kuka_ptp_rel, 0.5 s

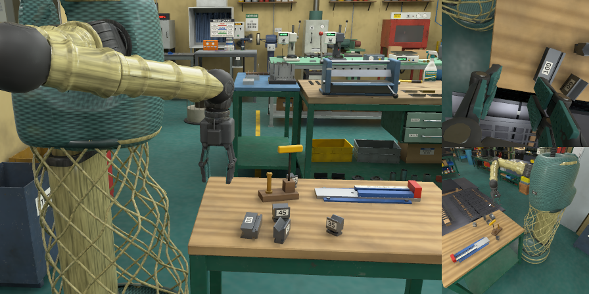R joints 111 81 55 141 80 78 -29, 447 -344 167, 0 1 -100, 100 -3 0, 50. Torso joints 785. Base. Camera 632 -1389 563, -16 94 -29, 99 17 -1

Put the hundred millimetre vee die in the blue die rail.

PTP_REL {A1 -1.30, A2 2.47, A3 -0.73, A4 0.26, A5 -4.86, A6 -6.80, A7 10.80}
GRIP(73.6)
